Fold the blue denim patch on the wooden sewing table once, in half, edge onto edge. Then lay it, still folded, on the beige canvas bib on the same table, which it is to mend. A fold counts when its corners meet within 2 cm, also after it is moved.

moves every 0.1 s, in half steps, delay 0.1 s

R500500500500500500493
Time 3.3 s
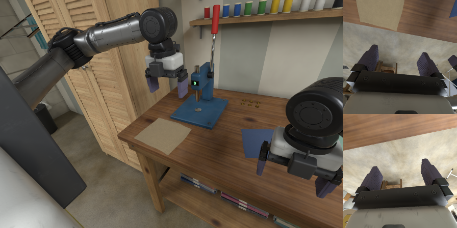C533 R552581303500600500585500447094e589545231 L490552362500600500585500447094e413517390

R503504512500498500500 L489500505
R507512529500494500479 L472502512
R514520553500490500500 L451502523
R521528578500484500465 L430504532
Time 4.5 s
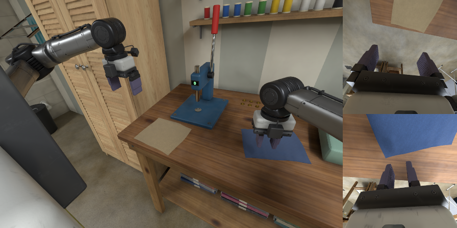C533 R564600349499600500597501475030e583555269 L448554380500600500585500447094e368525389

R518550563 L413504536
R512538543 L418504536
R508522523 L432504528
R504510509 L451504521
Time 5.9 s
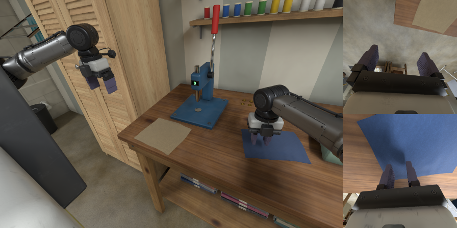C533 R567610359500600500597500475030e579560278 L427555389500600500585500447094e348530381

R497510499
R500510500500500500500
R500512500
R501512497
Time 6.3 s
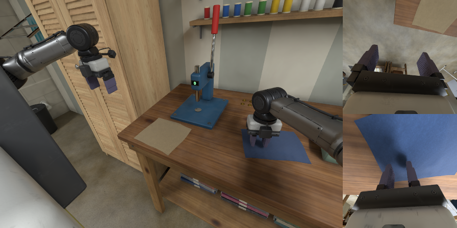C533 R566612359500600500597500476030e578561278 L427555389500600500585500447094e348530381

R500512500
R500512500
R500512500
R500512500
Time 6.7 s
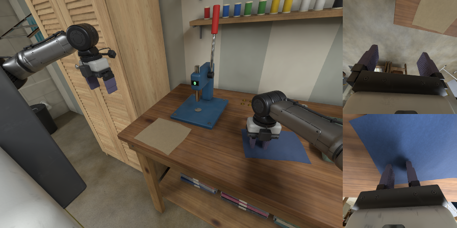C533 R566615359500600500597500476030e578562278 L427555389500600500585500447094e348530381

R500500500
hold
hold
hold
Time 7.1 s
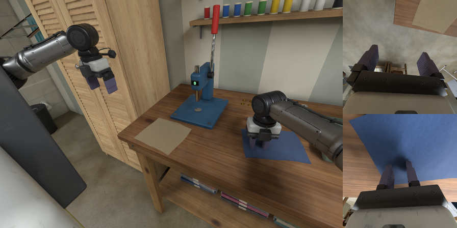C533 R566615359500600500597500476030e578562278 L427555389500600500585500447094e348531381

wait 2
R500502500
R497504499
R482504498
R463504496
R442504496
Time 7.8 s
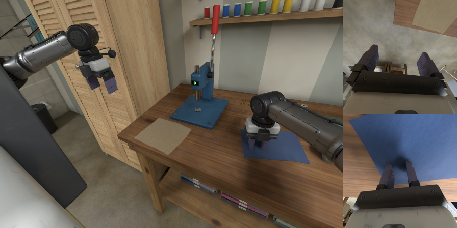C533 R564615359500600500597500476030e578562278 L427555389500600500585500447094e348530381

R428504493
R422504492
R422504492
R433504494
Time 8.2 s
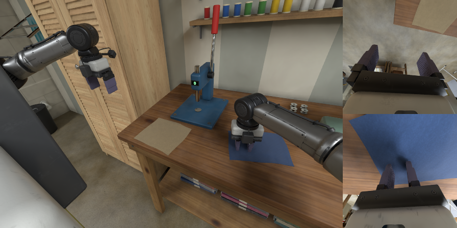C533 R550615357500600500597500476030e577564279 L427555389500600500585500447094e348530381

R449502496
R471488496
R486470500
R480464521499500498500e490478528
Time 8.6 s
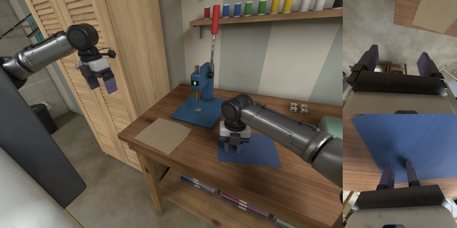C533 R541613356500600500597500476030e575565282 L427555389500600500585500447094e348530381

R466470539498500494500e475478553
R457484548497500492500
R462494540498500494500
R477500523499500496500
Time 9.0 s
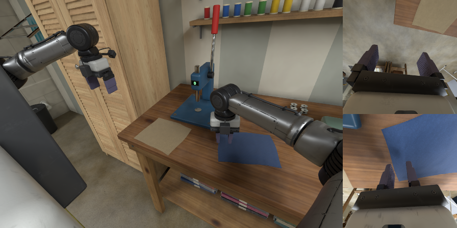C533 R534608365504600498597495476030e570561293 L427555389500600500585500447094e348531381

hold
hold
hold
hold
R500504500
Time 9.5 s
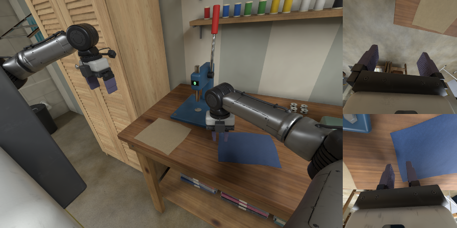C533 R533608366505600498597494476030e569561294 L427555389500600500585500447094e348530381

R503510501
R504512499
R503510501501500502500
R503510501
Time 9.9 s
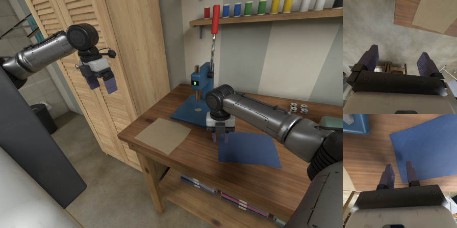C533 R533610366505600498597494476030e568562294 L427555389500600500585500447094e348531381

R503512501
R502512499
R500512500
R500512500
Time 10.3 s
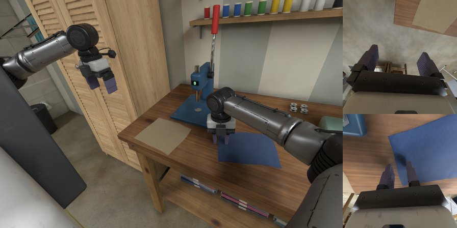C533 R534613366505600499597495476030e568564293 L427555389500600500585500447094e348530381

R500512500
R500510500
R500510500
R500512500
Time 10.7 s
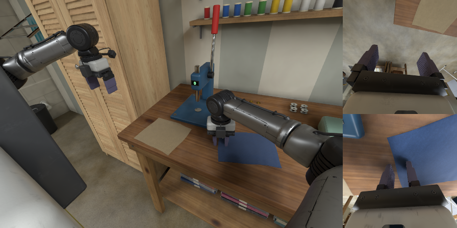C533 R534615366505600499597495476030e568565293 L427555389500600500585500447094e348531381

R500512500
R500500500
hold
hold
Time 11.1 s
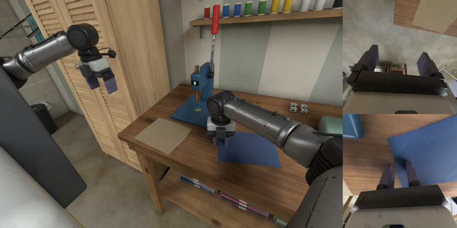C533 R534615366504600499597496476030e568565293 L427555389500600500585500447094e348530381

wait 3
R500502500
R500504500500498500490
hold
R503506498500500500480
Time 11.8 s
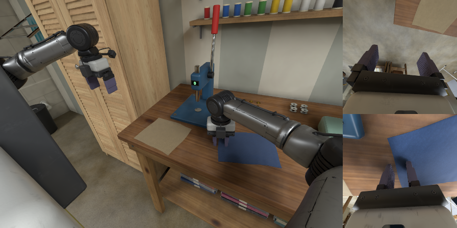C533 R534615366504600499597495477030e568565293 L427555389500600500585500447094e348530381

R508504497
R514504496501500497492
R512504497500500500495
R511504495500500500500
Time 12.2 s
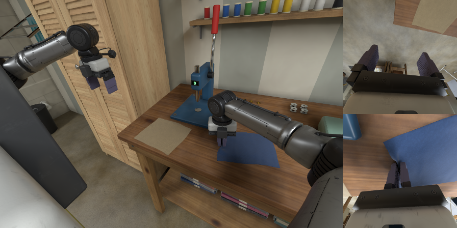C533 R535615366505600499597495476004e569565293 L427555389500600500585500447094e348531381

R509504496
R509504496
hold
hold
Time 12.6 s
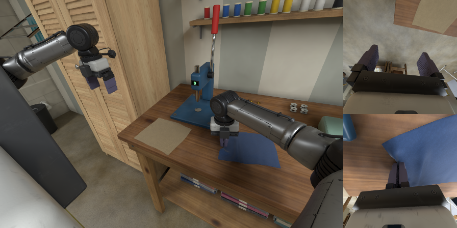C533 R537615365505600499597495476003e569565292 L427555389500600500585500447094e348531381

hold
R502502499502500506500
R503498498504500514500
R506492498506500523500
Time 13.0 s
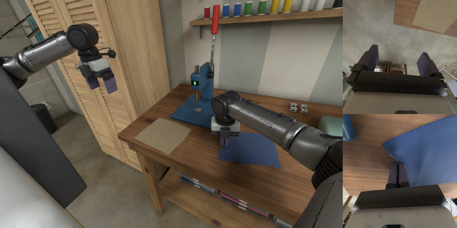C533 R537615365502600500597498476003e570565291 L427555389500600500585500447094e348531381

R508488497506500527500
R509486499507500529500
R508486497507500532500
R508486497507500532500
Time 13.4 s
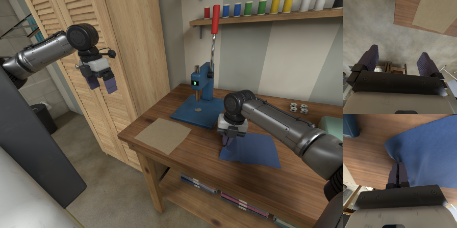C533 R539612365482598505595518477003e573567286 L427555389500600500585500447094e348531381

R509484499508500531500
R512484497508500531500
R515482497508500533500
R518482495508500533500
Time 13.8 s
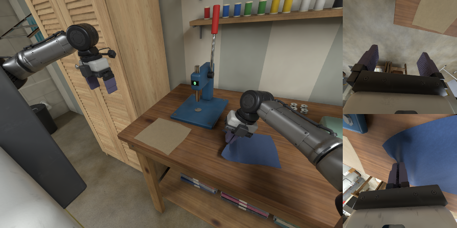C533 R541609364460591510589541478003e575570280 L427555389500600500585500447094e348530381

R523480494508500533500
R531476492508500531500
R543474488506500527500
R562476485504500517500e513488479
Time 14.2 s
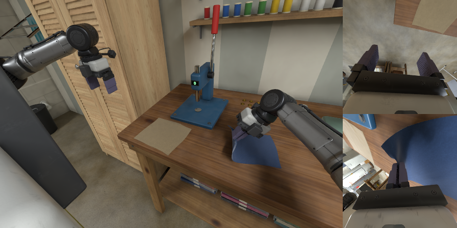C533 R546604363440579515576562481003e576573275 L427555389500600500585500447094e348531381

R580480480
R591498478499500491500
R591520478494500480500
R574534482493500476500
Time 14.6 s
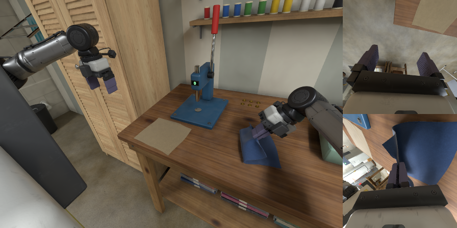C533 R566603358441580515577561481003e579569271 L427555389500600500585500447094e348531381

R558538486493500476500
R541538489494500480500
R529532493496500486500
R515518497499500491500
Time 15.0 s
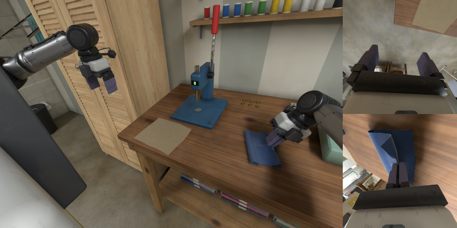C533 R575610356452587511585549479003e579569271 L427555389500600500585500447094e348531381

R504506499
hold
hold
R500500500500500500517
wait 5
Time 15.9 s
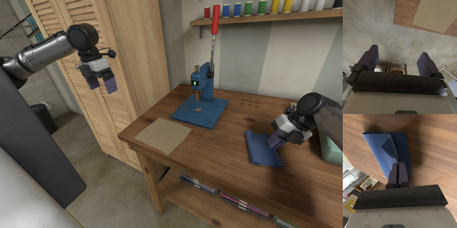C533 R576611356455588511586547479003e579569270 L427555389500600500585500447094e348531381

hold
hold
hold
hold
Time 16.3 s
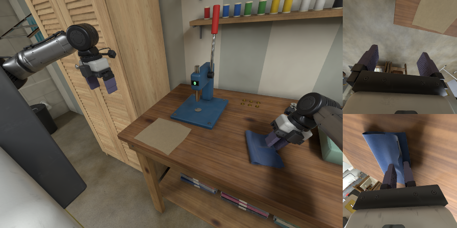C533 R576611356455588511586547479020e579569270 L427555389500600500585500447094e348531381

R503500498499500498500
R511498498497502492500
R518496495497502485500
R523492494497500481500
R523490494494500480503
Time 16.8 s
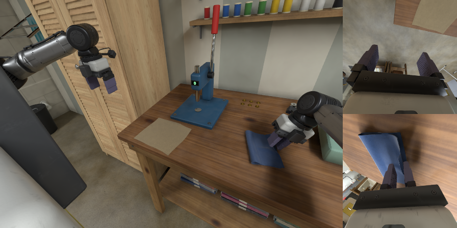C533 R579611355461592510589540478020e580568270 L427555389500600500585500447094e348531381

R518488498494500480500
R507480500494500477508
R496468501495500474500e508468504
R478468503494500473500
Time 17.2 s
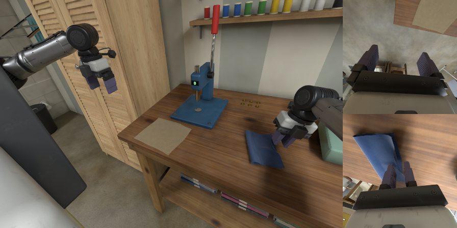C533 R581607354476597506594525476027e581564270 L427555389500600500585500447094e348531381

R456472506493500471500
R433484508491500472500
R420496510492500474500
R419510508494500477500
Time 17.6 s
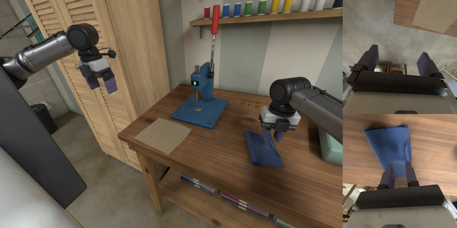C533 R571602356497600501597503476028e581559273 L427555389500600500585500447094e349531381

R427522510497500485500
R442528510497500492500
R458528509
R477520506
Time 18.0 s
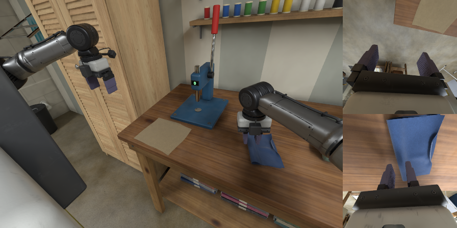C533 R556608358507600498597493476028e577562280 L427555389500600500585500447094e349531381

R491510501
hold
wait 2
R503500501
R506504498
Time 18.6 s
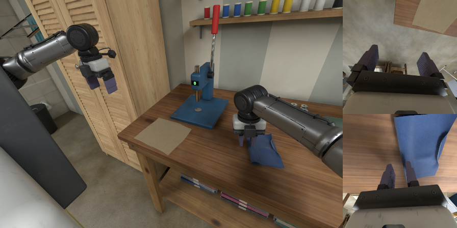C533 R555609358507600498597493476028e577563281 L427555389500600500585500447094e348531381

R508508497
R507510496
R507508496
R507508496
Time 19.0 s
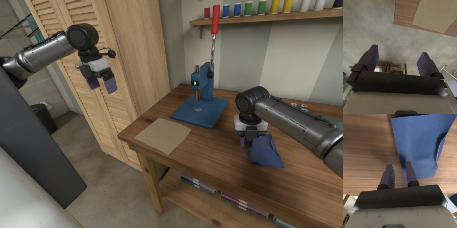C533 R556610357507600498597493476028e577563280 L427555389500600500585500447094e348531381

R508508497
R508510497
R503510498
R500510500
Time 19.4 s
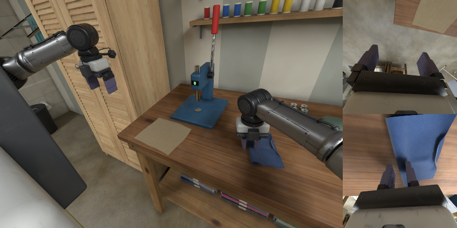C533 R558612357507600498597493476028e577564279 L427555389500600500585500447094e348531381

R500510500
R500512500
R500512500
R500512500
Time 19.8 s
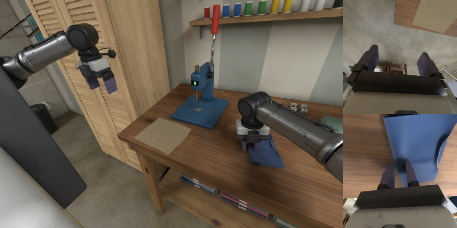C533 R558614357507600498597493476028e577565279 L427555389500600500585500447094e348531381

R500500500
hold
hold
hold
hold
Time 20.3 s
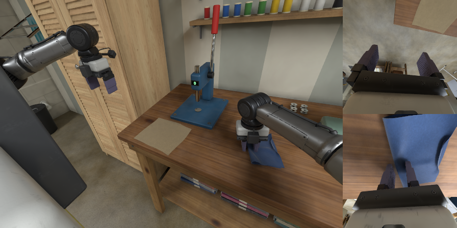C533 R558615357507600498597493476028e577565279 L427555389500600500585500447094e348531381

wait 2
R500502500
R500504500500498500490
R500506500
R502506499500500500482
R506506498
R511506498502500499472
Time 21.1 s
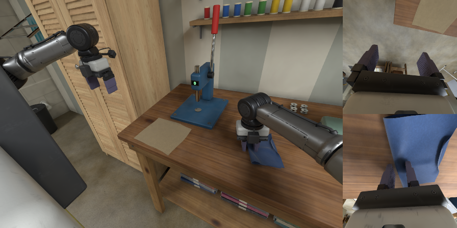C533 R558615357506600498597494476028e577566279 L427555389500600500585500447094e348531381

R516504494
R511504495
R509506496
R508506497
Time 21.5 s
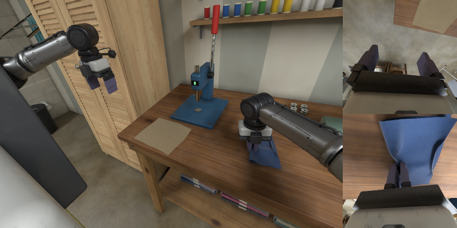C533 R560615356507600499597493476007e578565277 L427555389500600500585500447094e348531381

hold
R503502498
R499490498
R493474500
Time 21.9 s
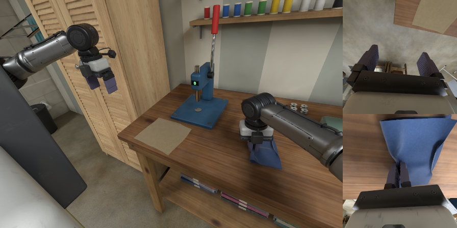C533 R561615356507600499597493476007e578565277 L427555389500600500585500447094e348531381

R488452503
R484442506
R489460502
R496486501
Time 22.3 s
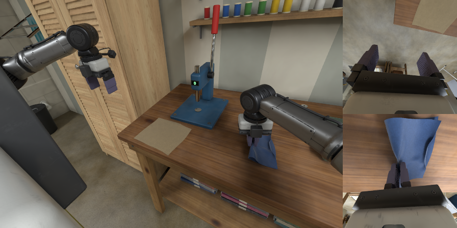C533 R559606357507600499597493476007e578562278 L427555389500600500585500447094e348531381

hold
hold
R475500502500502500500
R446500505499502503500
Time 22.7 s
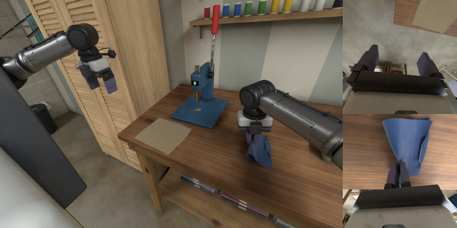C533 R558604357507600499597493476007e578561279 L427555389500600500585500447094e348531381

R421498507501502504500
R409498508501504504500e482504531
R405498508501504504500
R405498508501504504500
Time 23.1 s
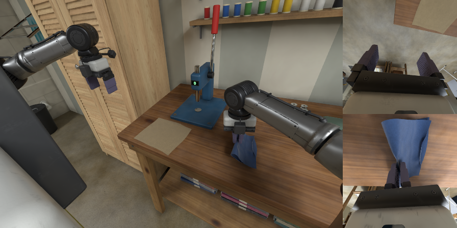C533 R543604358505600499596495474007e575563284 L427555389500600500585500447094e349531381

R405498513501504504500
R406498517501504504500
R405498523501504504500
R408498528501506504500
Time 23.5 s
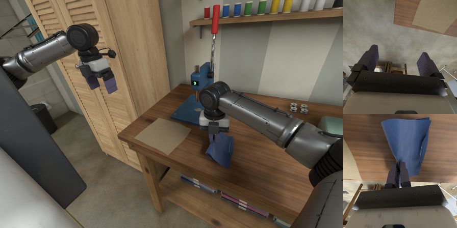C533 R521603361501600499596499471007e566566296 L427555389500600500585500447094e349531381

R411500536501508502500
R414500541501510502500e440498562
R417500545500512500500
R421498550500512500500
